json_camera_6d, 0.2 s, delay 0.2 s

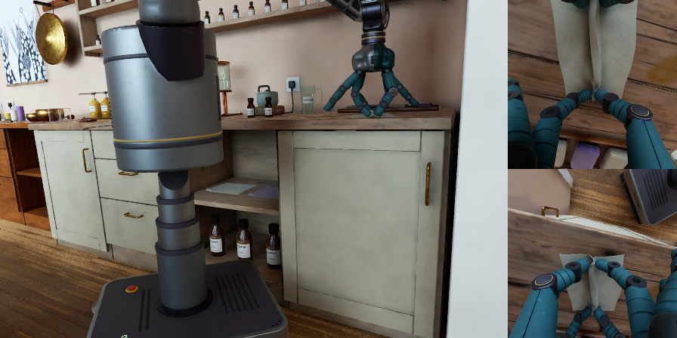R 449 -226 1325, 7 97 22, -95 0 31, 12, tips 0 -22 232, 37 164 206, 0 18 235, -37 164 206. L 505 -262 1492, 3 99 15, -96 -2 30, 5, tips 0 19 231, 37 -160 211, 0 -14 235, -37 -164 207. Camera 992, -5 -98 -20
{"right": {"position": [0.449, -0.226, 1.325], "rotation": [-0.299, 0.226, -0.927, -0.952, -0.004, 0.306], "gripper": 0.012, "thumb": [0.000, -0.022, 0.232], "index": [0.037, 0.164, 0.206], "middle": [0.000, 0.018, 0.235], "ring": [-0.037, 0.164, 0.206]}, "left": {"position": [0.505, -0.262, 1.492], "rotation": [-0.294, 0.155, -0.943, -0.955, -0.017, 0.295], "gripper": 0.005, "thumb": [0.000, 0.019, 0.231], "index": [0.037, -0.160, 0.211], "middle": [0.000, -0.014, 0.235], "ring": [-0.037, -0.164, 0.207]}}

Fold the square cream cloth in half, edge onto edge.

{"right": {"position": [0.448, -0.222, 1.326], "rotation": [-0.299, 0.224, -0.928, -0.952, -0.010, 0.305], "gripper": 0.000, "thumb": [0.000, 0.000, 0.223], "index": [0.037, 0.156, 0.213], "middle": [0.000, -0.014, 0.219], "ring": [-0.037, 0.155, 0.214]}, "left": {"position": [0.505, -0.258, 1.493], "rotation": [-0.295, 0.154, -0.943, -0.955, -0.013, 0.296], "gripper": 0.000, "thumb": [0.000, 0.018, 0.232], "index": [0.037, -0.164, 0.207], "middle": [0.000, -0.006, 0.235], "ring": [-0.037, -0.164, 0.207]}}
